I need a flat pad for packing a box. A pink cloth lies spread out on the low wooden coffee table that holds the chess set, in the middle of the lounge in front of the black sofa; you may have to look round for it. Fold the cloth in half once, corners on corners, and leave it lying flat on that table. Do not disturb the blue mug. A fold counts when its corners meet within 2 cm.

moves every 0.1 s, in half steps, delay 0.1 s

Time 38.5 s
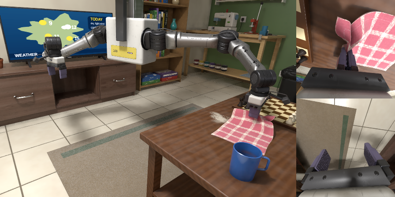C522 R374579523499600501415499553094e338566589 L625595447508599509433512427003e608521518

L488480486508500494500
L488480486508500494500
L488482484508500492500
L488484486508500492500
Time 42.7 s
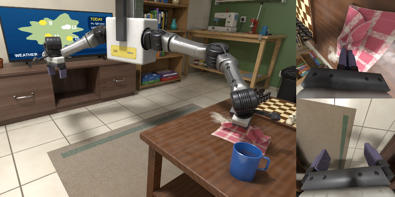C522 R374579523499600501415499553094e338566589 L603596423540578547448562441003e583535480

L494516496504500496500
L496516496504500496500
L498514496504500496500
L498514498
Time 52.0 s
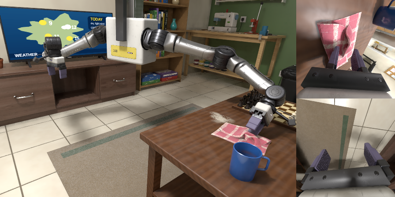C522 R374579523499600501415499553094e338566589 L612600422441570460442429460035e603541509

hold
L498502496
L496502490e496510490
L494502484e492510488
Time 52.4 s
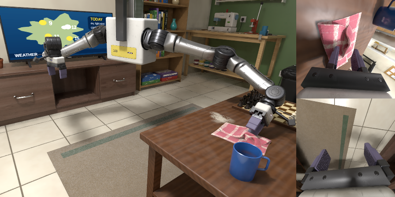C522 R374579523499600501415499553094e338566589 L612601422441570460442429460035e603541509

L492502484e492510490
L490500486e494518494
L488502488e494532500
L488502488e492534500
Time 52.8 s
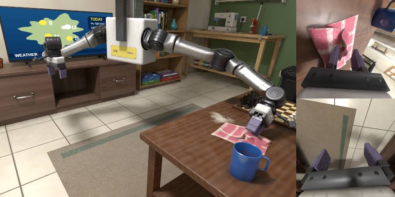C522 R374579523499600501415499553094e338566589 L610601418441570459442429460035e602544507

L486502488e492530496
L486500486e492522494
L486500488e492522496
L488500490e494518498
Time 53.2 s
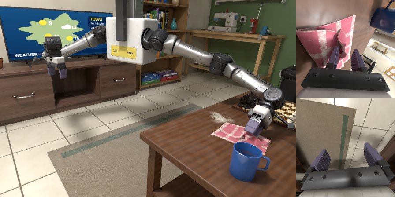C522 R374579523499600501415499553094e338566589 L607601416441570460442429460035e600550507

L490500492e496510496
Le498506498
hold
hold
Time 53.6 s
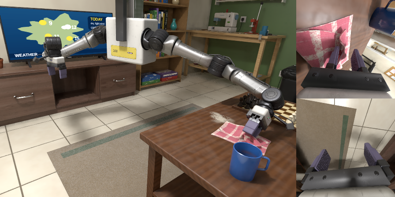C522 R373579523499600501415499553094e338566589 L605601414441570459442429460035e599552506

hold
L498502500500500500493
L498504500500500500485
L498504500
L500504500500500500477e496510498
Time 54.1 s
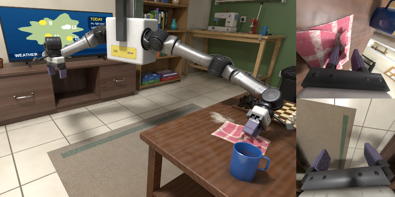C522 R374579523499600501415499553094e338566588 L605601414441570460442429460035e599553506

L502504500
L504504502500500500473
L504506504
L504506504
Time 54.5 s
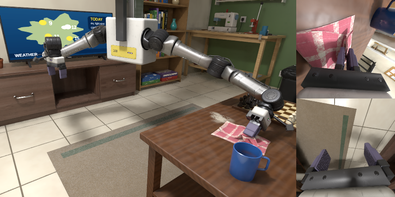C522 R374579523499600501415499553094e338566589 L605602415441570460442429460005e598554506

L504506502
L502504502
hold
hold
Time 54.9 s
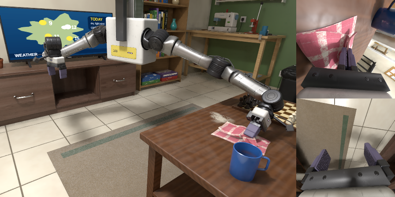C522 R374579523499600501415499553094e338566589 L606603415441570460442429460002e598554506

hold
hold
hold
hold
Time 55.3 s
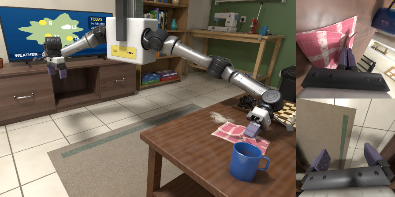C522 R374579523499600501415499553094e338566589 L606603415441570460442429460002e598554506

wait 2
L502494500500498500500
L502486500502496498500
L500482502502496496500
L500482502502496496500
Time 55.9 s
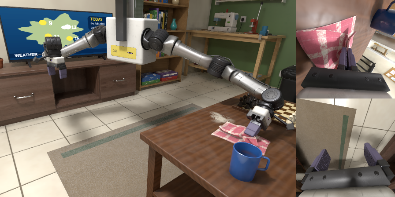C522 R373579523499600501415499553094e338566589 L606601415443571459442430458002e599554507

L502482502504496496500
L504482502504496496500
L502480502504496496500
L502480504504496494500
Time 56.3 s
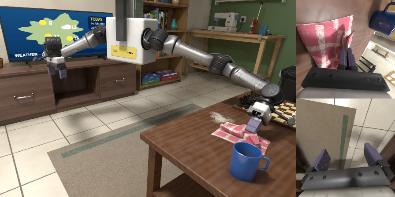C522 R374579523499600501415499553094e338566589 L607598416446574459442432455002e601551509

L504480506506496494500
L506480506506496494500
L506478506506494492500
L506476506508494490500
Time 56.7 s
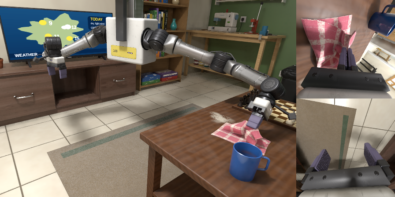C522 R374579523499600501415499553094e338566589 L608593417451578460440437451002e603549511

L508478510508494490500
L510478512508494490500
L510478512510494490500
L510478512510494492500
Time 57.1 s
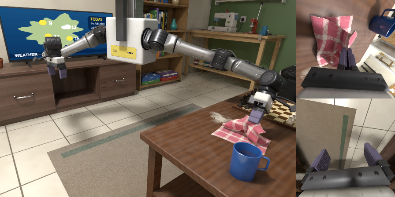C522 R374579523499600501415499553094e338566589 L610588419459583463438445445002e604545514

L510480512510496492500
L510482514508496490500
L510484514508496490500
L510486514510496492500
